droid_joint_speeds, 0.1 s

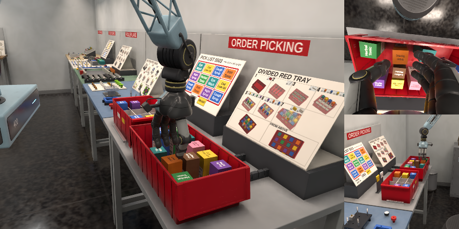R joints 46 40 48 123 -47 38 -66, 587 -52 174, 0 3 -100, -20 98 3, 58, tips 0 -41 176, 30 39 179, 0 40 178, -30 39 178. Torso joints 628. Base. Camera 380 -726 508, 27 91 -31, 96 -28 2

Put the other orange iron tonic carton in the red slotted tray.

[0.02, 0.00, -0.01, 0.01, -0.01, -0.02, -0.01, 0.62, 0.000, 0.000, 0.000, 0.000, 0.000, 0.000, 0.000, 0.000, 0.000, 0.000, 0.000, 0.000, 0.000, 0.000, 0.000, 0.00]
